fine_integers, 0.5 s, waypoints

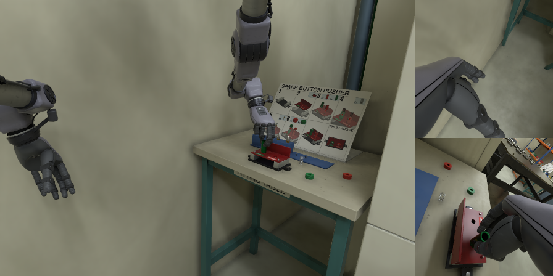R 410 -412 939, 1 -1 -100, -99 -15 -1, 16, tips 14 30 124, 22 60 125, 5 62 126, -12 43 55, -28 40 51. L 129 229 934, -52 -32 -79, -84 1 54, 96, tips 15 12 123, 26 -105 124, 5 -106 125, -16 -106 122, -40 -102 103. Base. Camera -488 -38 1253, 94 -15 -30, -16 -99 1
41046,-41159,93914,23802,-20471,163,1606,1417,3001,12420,2159,5988,12522,500,6225,12558,-1178,4288,5544,-2768,3984,5090,12925,22898,93392,18403,-16928,-2257,9600,1502,1197,12309,2592,-10543,12443,500,-10620,12530,-1612,-10634,12168,-3972,-10203,10318,0,0,0

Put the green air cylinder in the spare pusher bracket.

41077,-40962,94114,26787,-16405,32,3248,1424,2158,12427,2273,7135,12511,500,7060,12571,-1178,4188,6044,-2768,3884,5490,12936,23032,93399,18400,-16926,-2279,9600,1500,1196,12309,2592,-10541,12444,500,-10618,12530,-1612,-10633,12168,-3972,-10202,10319,33,-25,4
